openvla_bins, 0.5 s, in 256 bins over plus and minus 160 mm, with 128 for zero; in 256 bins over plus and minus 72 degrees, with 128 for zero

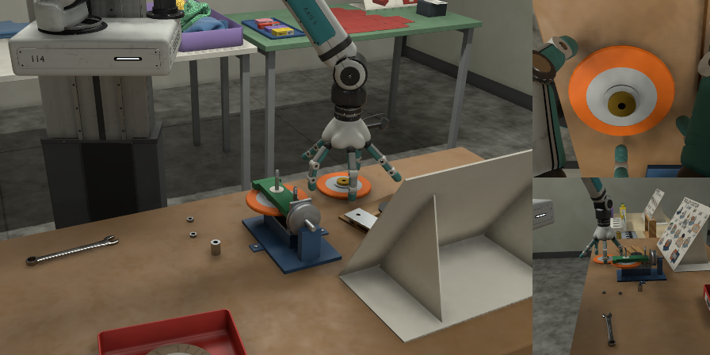R 175 2 1428, -1 89 45, -49 39 -78, 142, tips 0 -79 147, 113 -36 129, 47 64 146, -46 64 146, -113 -37 129. Camera 664, 1 -89 -45

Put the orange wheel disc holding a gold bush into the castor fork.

128 133 130 128 128 128 222 128 130 129 128 128 128 126 126 128 130 126 129 128 128 128
